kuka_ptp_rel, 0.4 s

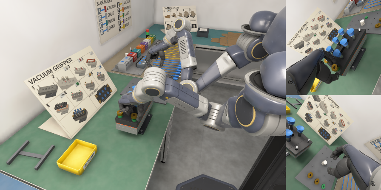R joints -21 50 45 111 -14 -115 -43, 490 -248 993, 1 0 -100, 98 21 1, 32, tips 15 23 124, 24 70 125, 7 70 126, -10 40 66, -21 39 60. L joints -64 47 66 117 -23 -100 -45, 453 91 938, 0 0 -100, -91 42 0, 35, tips 14 -22 124, 24 -72 125, 6 -72 125, -10 -40 66, -21 -39 59. Torso joints 556. Base. Camera 210 572 1411, 32 -75 -57, -92 -40 0

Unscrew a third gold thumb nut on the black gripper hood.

R: GRIP(32.3)
L: PTP_REL {A1 0.51, A2 0.10, A3 -0.05, A4 -0.08, A5 0.37, A6 -0.60, A7 -0.86}
